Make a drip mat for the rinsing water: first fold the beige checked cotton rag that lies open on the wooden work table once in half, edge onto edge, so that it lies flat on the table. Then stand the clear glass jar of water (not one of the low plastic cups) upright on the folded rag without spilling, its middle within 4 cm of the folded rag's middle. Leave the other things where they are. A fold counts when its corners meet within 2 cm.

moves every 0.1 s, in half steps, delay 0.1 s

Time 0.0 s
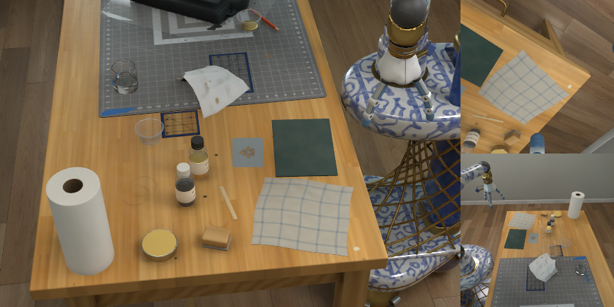C543 R580775577500600501512501401142t500418647i571541647m429541647e600715656

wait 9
R498500502
R488508505500498500500t500506500i495497500m505497500
R473516508500494500500t500512500i490494500m510494500
R455528514500490500500t500511500i490494500m510494500
R438536519500486500500t500509499i491495499m509495499
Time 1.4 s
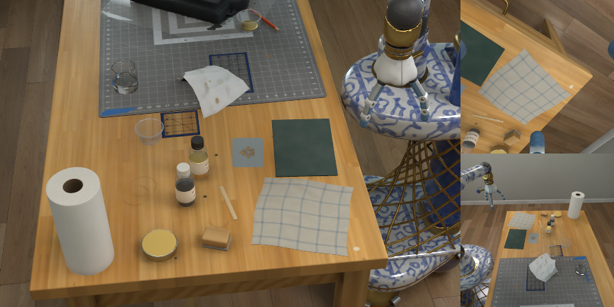C543 R578777578500600501514501401135t500425647i565538647m435538647e600715656

R428542524500484500500t500506500i491495500m509495500
R423546525500484500500t500505500i490495500m510495500
R423548525500484502500t500506500i490494500m510494500
R423546525498482502500t500507500i490494500m510494500
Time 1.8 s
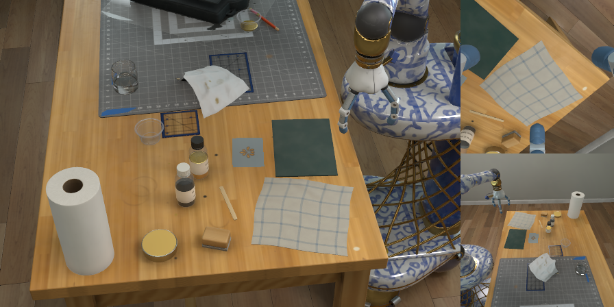C543 R563786582501600501525501403110t500435647i553531647m447531647e595716656

R423546525498482502500t500508500i490494500m510494500
R421546525500484502500t500508500i490494499m510494499
R422546523500484502500t500508500i490494494m510494494
R422548523500484500500t500508500i490494490m510494490
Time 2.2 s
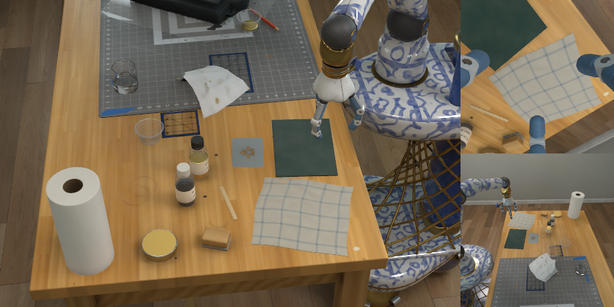C543 R546796588500600500537500407084t500444647i541524647m459524647e589718655

R423546525500484500500t500508500i489494488m511494488
R424548523500484502500t500511495i490494491m510494491
R428554520500484502500t500512491i490495495m510495495
R433560512500486502500t500511488i491495498m509495498
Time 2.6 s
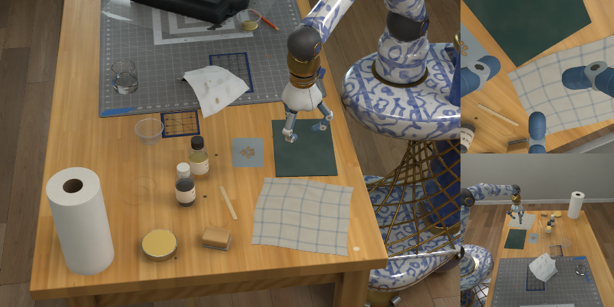C543 R529807592500600500549500413056t500455646i527516634m473516634e579722653

R442568503500488502500t500512491i495497500m505497500
R452576496500492502500t500510494i496497500m504497500
R463576487498494502500t500508498i497498500m503498500e467540469
R475570482t500505499
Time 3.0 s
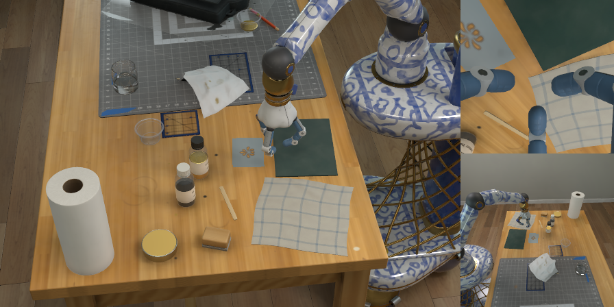C543 R516822593500600501556501417033t500471633i519511633m481511633e569730648

R487554483t500504500
R495536488t500505500
R499516494t500504499i497499498m503499498
R500504498500500500500t500502500i500500501m500500501
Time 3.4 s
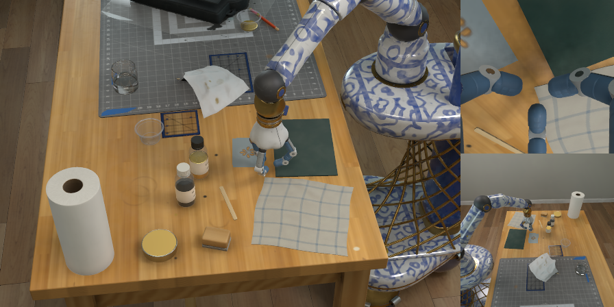C543 R513834590500600500558500418025t500477633i517510632m483510632e565737643

Rt500501499i498499499m502499499
Rt500501501i501501501m499501501
R500500500
R500502496
R501506494i501500500m499500500
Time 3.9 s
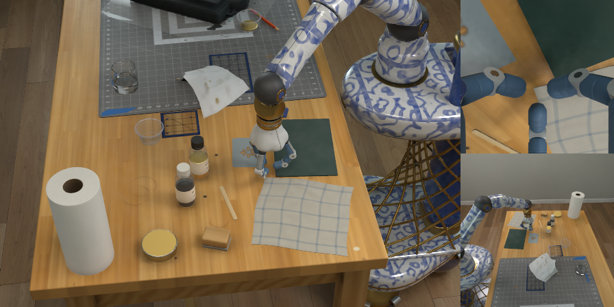C543 R513834590500600500558500418022t500480633i516510632m484510632e565737642

R503508494
R503508494
R501508492
R499508492
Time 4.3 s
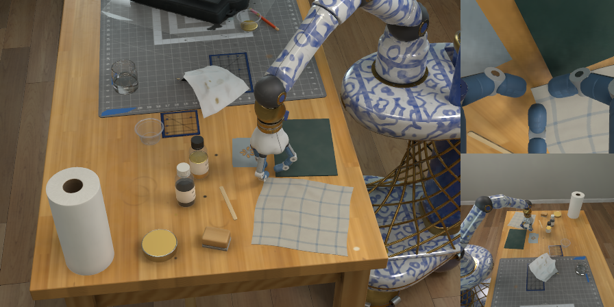C543 R513836588500600500558500418023t500480633i517510632m483510632e564738641

R497508494
R496508496
R496508496
R497508494
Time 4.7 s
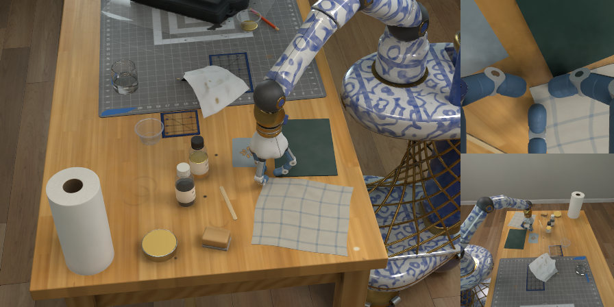C543 R513838587500600500558500418023t500480633i517510632m483510632e564740640

R499510494
R499510494
R496508496
R500498502
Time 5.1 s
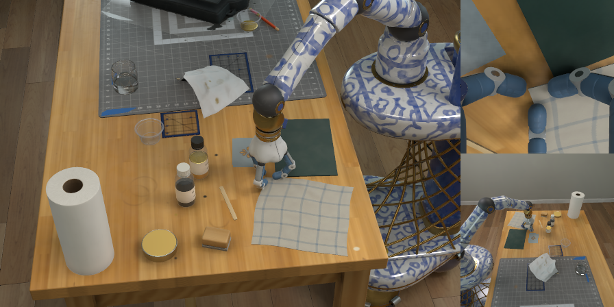C543 R512840586500600500558500418023t500480633i517510632m483510632e563742639

hold
hold
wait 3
Rt500504499i497499500m502499500
Rt500505499i496498500m504498500
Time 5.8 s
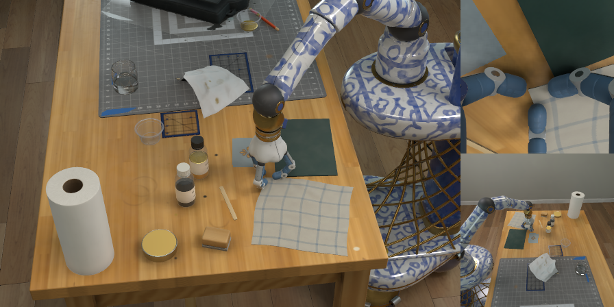C543 R512840586500600500558500418023t500481633i517510632m483510632e563742639

Rt500505500
Rt500504500i496498500m504498500
Rt500504500i496498500m504498500
Rt500504500i496498500m504498500
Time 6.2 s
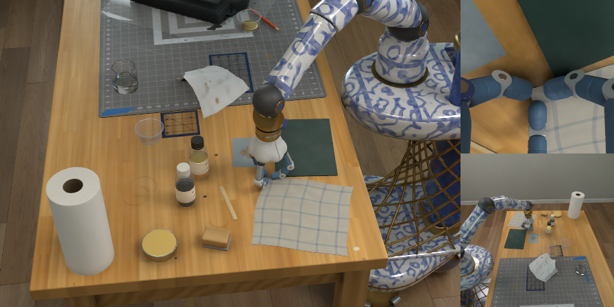C543 R512840586500600500558500418012t500487632i512507632m487507632e563742639

Rt500504500i496497500m504497500
Rt500504500i496497500m504497500
Rt500504500i496497500m504497500
Rt500505500i496498500m504498500
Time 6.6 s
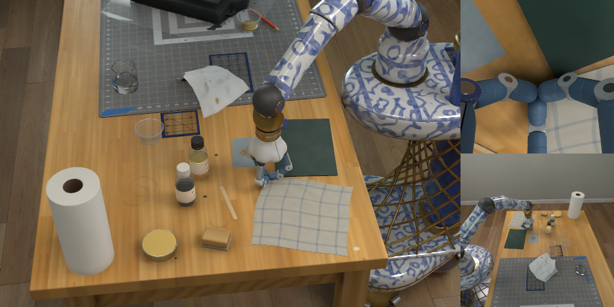C543 R512840586500600500558500418002t500492632i508504633m492504633e563742639

R500500500t500505500i495497500m505497500
R500502500t500506499i495497499m505497499
Rt500507499i494496499m506496499
Rt500503498i497498498m503498498
Rt500505496i494496495m506496495
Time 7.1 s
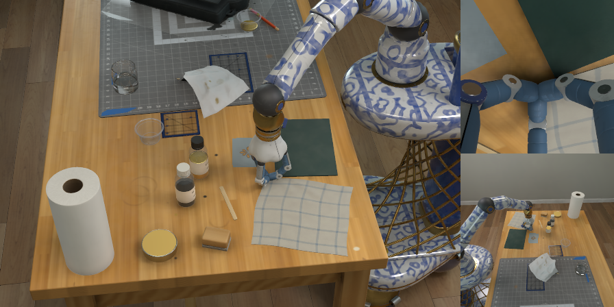C543 R512840586500600500558500418000t500495635i506504635m494504635e563742639

Rt500507495i492495493m508495493
hold
R500498500
R504488498
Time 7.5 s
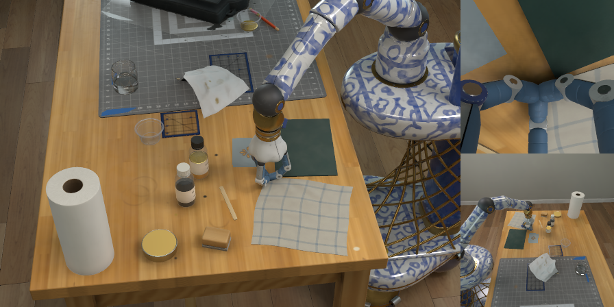C543 R512840586500600500558500418000t500495634i506504635m494504634e563742639

R510474499i492494494
R526458496
R543448492
R557452487
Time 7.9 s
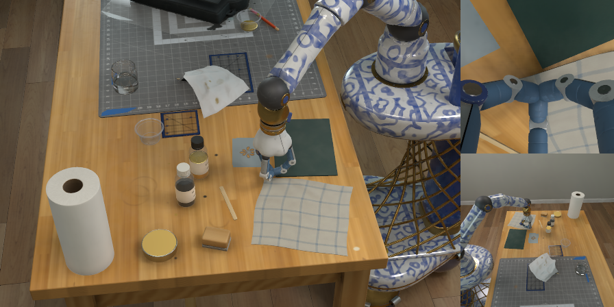C543 R516833585500600500558500418000t500495634i506505635m494505634e565739640

R568462484t500503497i495496496m505496496
R576474483
R578484483t500502498i496497497m504497497
R578494483500500498500t500503497i495496496m505497496
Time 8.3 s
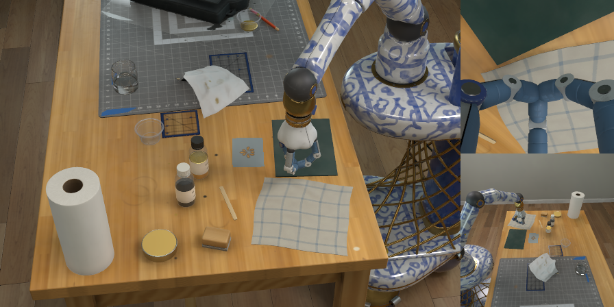C543 R531826582499600500558500418000t500494634i506504635m494504634e574731642

R574502482i495497496
R559506487
R539506491
R520504496
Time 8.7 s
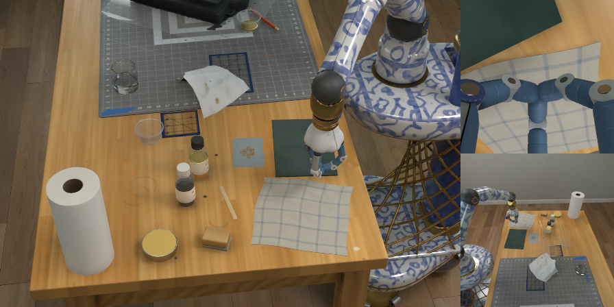C543 R545826579500600500557500418000t500494634i506504635m494504634e581727643

Ri495497496
hold
Rm505498496
R498500500i495498496
R486500505t500499498i498500497m501500497
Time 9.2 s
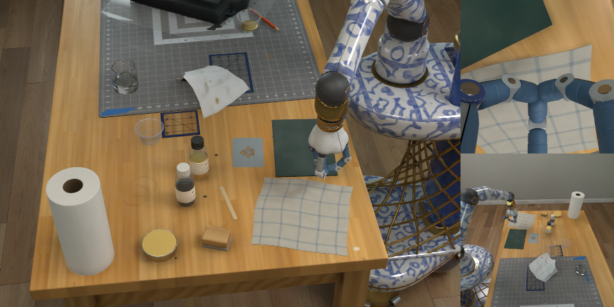C543 R547826578500600500558500418000t500494633i506504634m494504634e582727642

R469502511t500491500i506504498m494504499
R448506518t500485501i511507499m489507499
R432510524t500488500
R421516527i507504500
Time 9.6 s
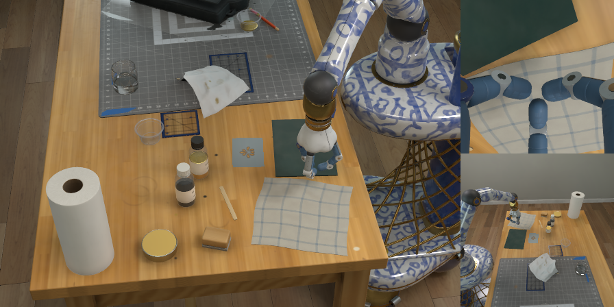C543 R538827581500600500558500418017t500483634i513509632m487509632e579728643

R417518527i503501500m497501500
R420522525e464526495
R425524526
R444520519t500501500i500499500m500499500
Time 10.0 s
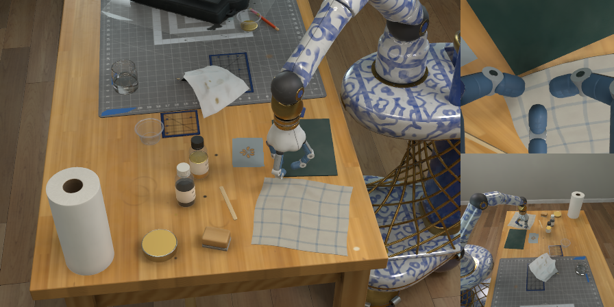C543 R521832586501600500558500418025t500479633i517511633m482511632e570734642

R463514513
R481506506500502502500
R494502503
hold
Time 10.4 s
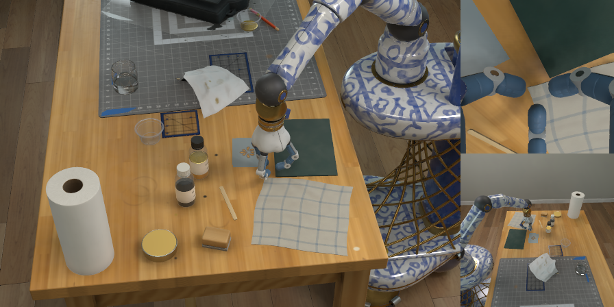C543 R514834589500600500557500418024t500480633i518510633m482510632e565737642

R500498500
hold
R500502496
R499506494
R499508492
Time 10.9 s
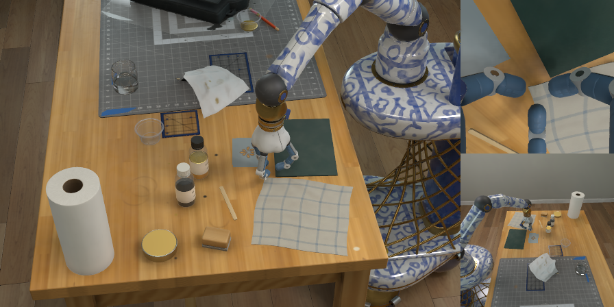C543 R514835588500600500557500418024t500480633i517510633m482510632e565737642

R499508494
R497508494
R497508494
R497508494
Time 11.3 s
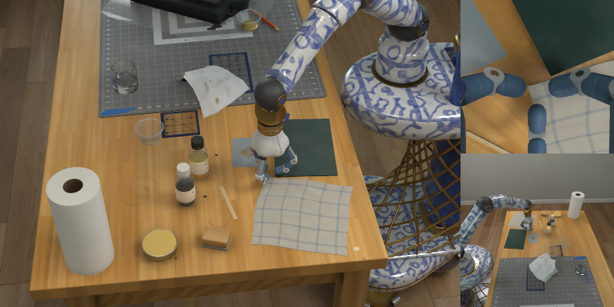C543 R513837587500600500557500418024t500480633i517510633m482510632e564739640

R497508494
R496508496
R496508496
R496508496
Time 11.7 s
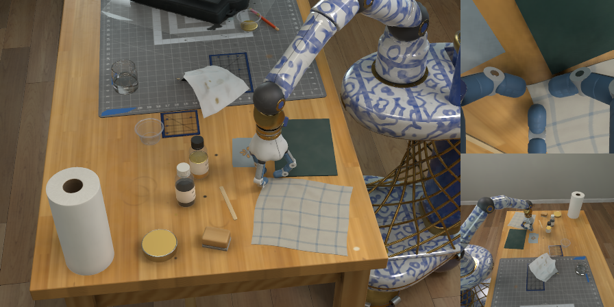C543 R512838586500600500557500418024t500480633i517510633m482510632e563741639

R497508494
R497508494
R496508496
R496508496
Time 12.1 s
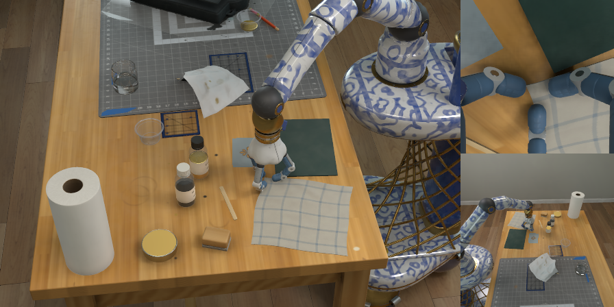C543 R512840584500600500557500418024t500480633i517510632m483510632e562743638

R500498502
R502498504
R502500502i500501501
hold
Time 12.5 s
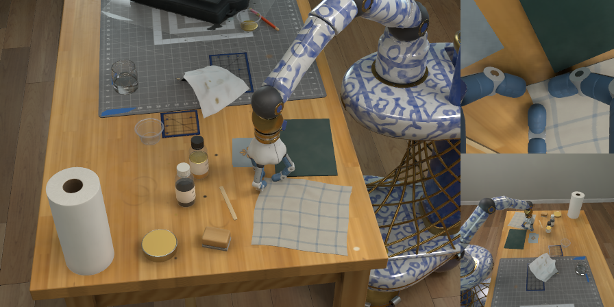C543 R512840584500600500557500418024t500480633i517510632m483510632e562743638

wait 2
Rt500504500i497498500m504498500
Rt500505500i496498500
Rt500505500i496498500m504498500
Rt500504500i496498500m504498500
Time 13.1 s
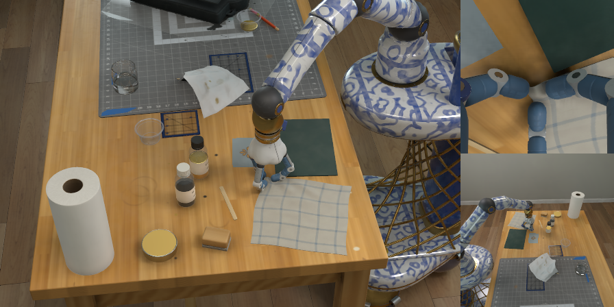C543 R512840584500600500557500418017t500484633i514508632m486508632e562743638

R500502502t500504500i496498500m504498500
Rt500504500i496498500m504498500
R500502500t500504500i496498500m504498500
Rt500504500i497498501m504498501
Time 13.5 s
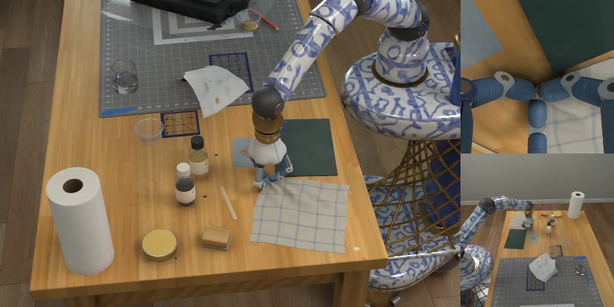C543 R512840584500600500557500418007t500489633i510506632m490506632e562743638

R500504500t500505500i497498501m504498501
Rt500505500i496497501
Rt500501499i499499499m501499499
R500504500t500504497i496497497m505497497
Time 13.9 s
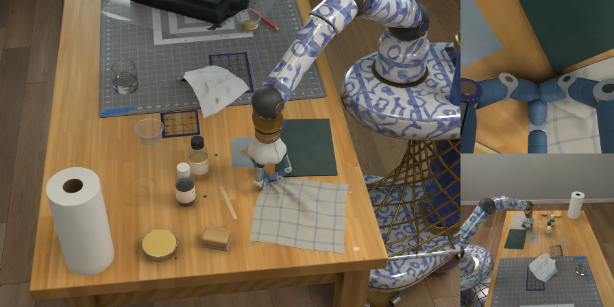C543 R512840584500600500557500418003t500491634i508505633m492505633e562743638

Rt500506496i494496496m507496496
hold
Rm506496496
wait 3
R504486500
R510470499
R527454494
R545446490
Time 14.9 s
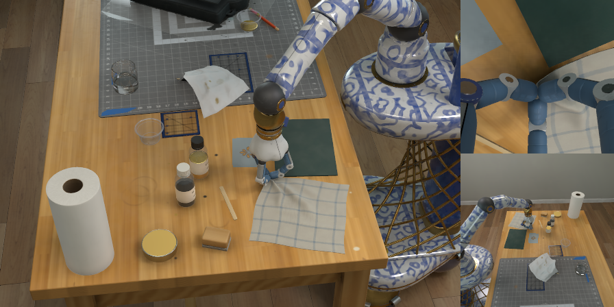C543 R513836584500600500557500418002t500491634i508505633m492505633e563741639

R561452487
R569462486
R576474485
R580484483
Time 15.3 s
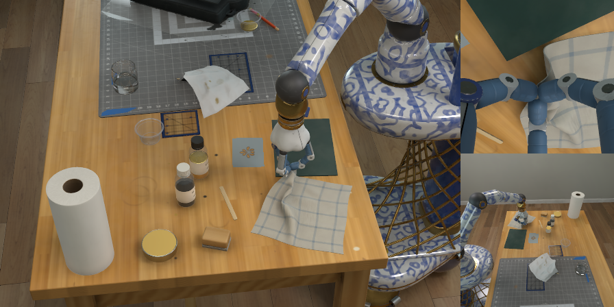C543 R527826581500600500557500418002t500491634i508505633m492505633e571733641

R578494483
R574502484
R557506489
R539506491
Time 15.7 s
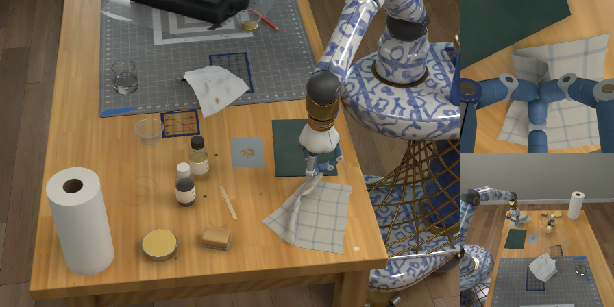C543 R543826578500600500557500418002t500491634i508505633m492505633e580728642

R520504496
hold
hold
hold
R512506499
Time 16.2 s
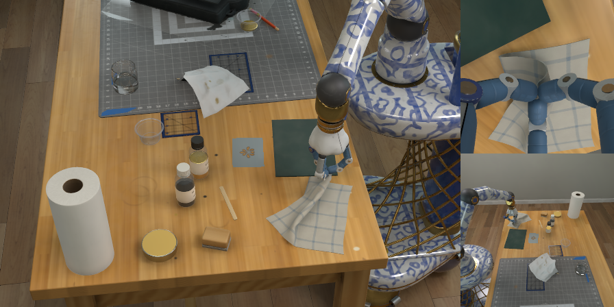C543 R547826578500600500557500418002t500491634i508505633m492505633e582728642

R524514498
R532522501
R534528503
R528528504
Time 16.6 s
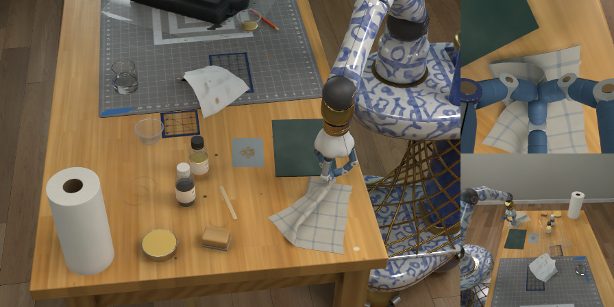C543 R551829577500600500557500418002t500491634i508505633m492505633e583727641

R518524506500500498500
R510512505
hold
R500500500
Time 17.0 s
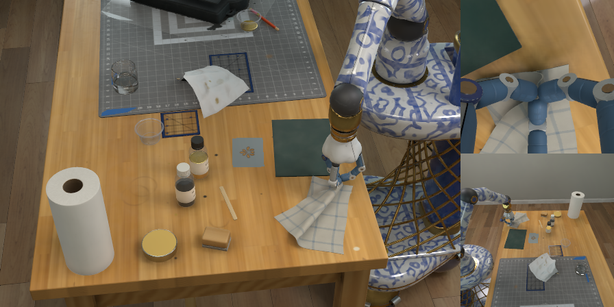C543 R555834579501600500557500418002t500491634i508505633m492505633e584727641

hold
R500500500
hold
Rt500504497i496497497m505497497
Rt500498498i501500498m499500498
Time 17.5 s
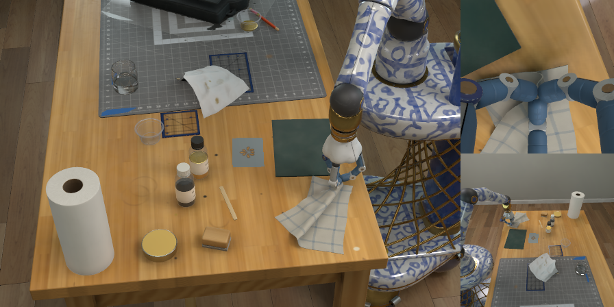C543 R555834578501600500557500418002t500491634i508505633m492505633e584727641

Rt500491499i507504500m493504499
Rt500489499i509505500m491505499
hold
hold
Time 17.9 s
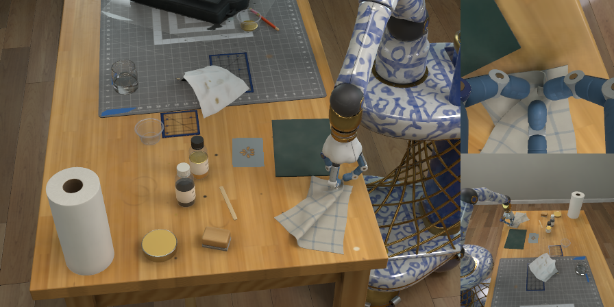C543 R555834578501600500557500418018t500482633i514509632m486508632e584727641

Rt500499500
hold
R500490500
R500476500
R492462495500506500500
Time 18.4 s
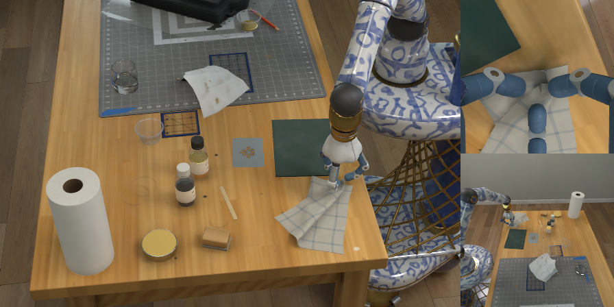C543 R555834578501600500557500418024t500480633i517510633m483510632e584727641

R479454488500518500500
R462462477500536500500
R445480465500556500500e491528467
R434494456500568500500
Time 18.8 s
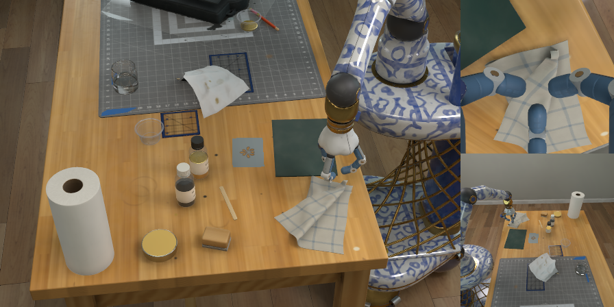C543 R551825576501600500545500411024t500480633i517510633m483510632e584727641

R430500454500572500500
R428502454500574500500
R426502453498574502500
R428506454498574502500
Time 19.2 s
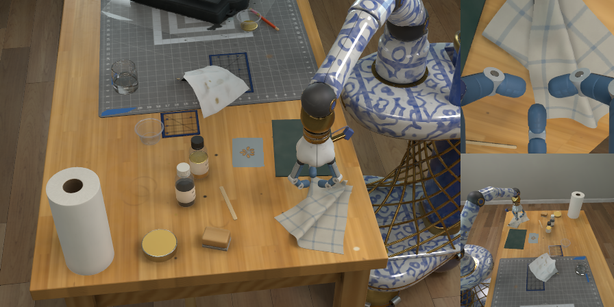C543 R536824566501600501493501400024t500480633i517510633m483510632e579739631

R430510454498572502500
R439524461498560502500
R454544472500542500500
R473550484500524500500
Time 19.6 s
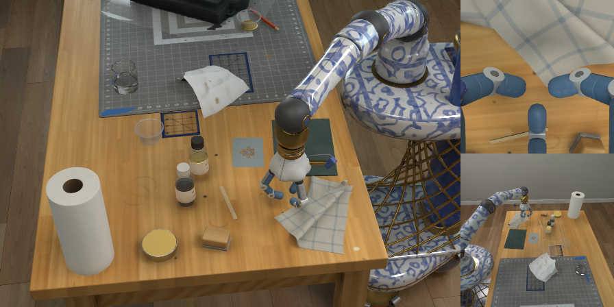C543 R522827556500600501445500417024t500480633i517510633m483510632e570758621

R487544491498510502500
R496526498
R498510498
hold
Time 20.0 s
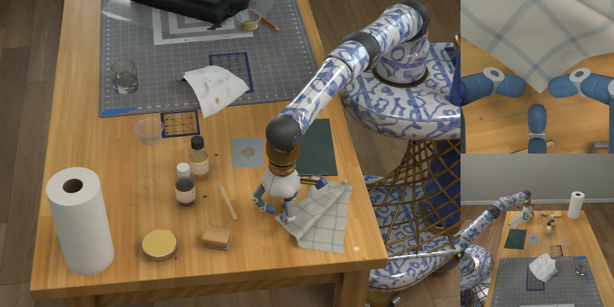C543 R519836554500600500436500423024t500480633i517510633m483510632e567768619

R500500500
hold
hold
R498500500
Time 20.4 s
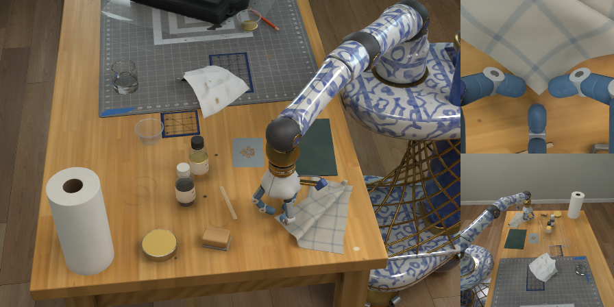C543 R518837553499600500436500423024t500480633i517510633m483510632e567768619

R496504500
R496508500
R496510500
R496508500
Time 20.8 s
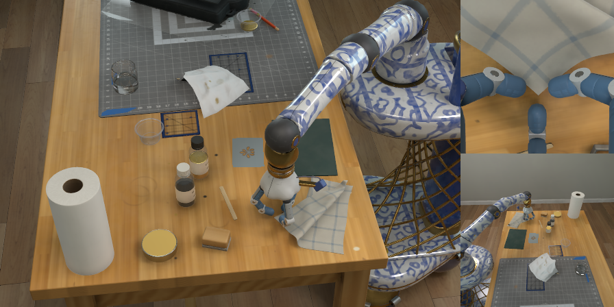C543 R518838553499600500436500423024t500480633i517510633m483510632e566770619

R498508500
R500510500
R500510500
R500508500
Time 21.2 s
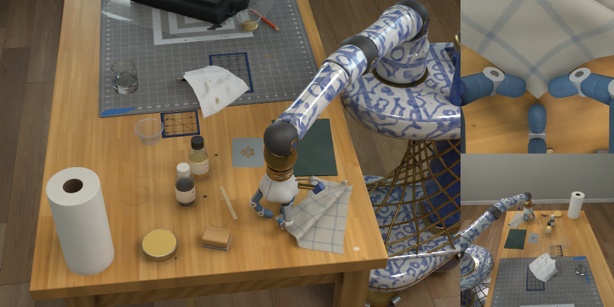C543 R517840553499600500436500423024t500480633i517510633m483510632e566771619

R500500500
R500498500
Rt500500501
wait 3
Rt500503500i498499500m502499500
R500502500t500505500i496497500m504498500
